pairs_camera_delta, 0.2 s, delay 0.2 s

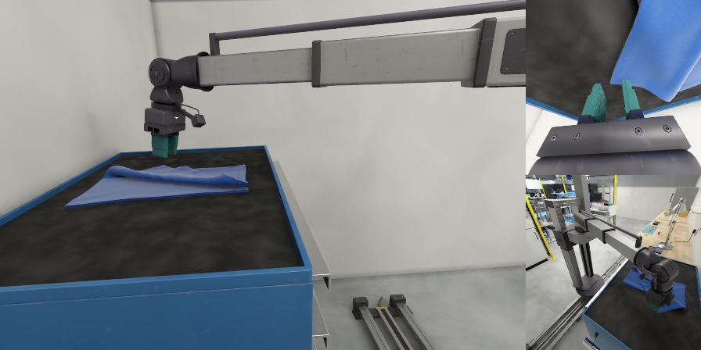R -246 -62 757, -14 94 31, -31 26 -92, 28. Base. Camera 1156, -4 -96 -29

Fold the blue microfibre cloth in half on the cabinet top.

position x=-6 y=-2 z=+5 rotation rx=-1.6 ry=+0.2 rz=+1.0 | base forward=+0 left=+0 turn_left=+0.0
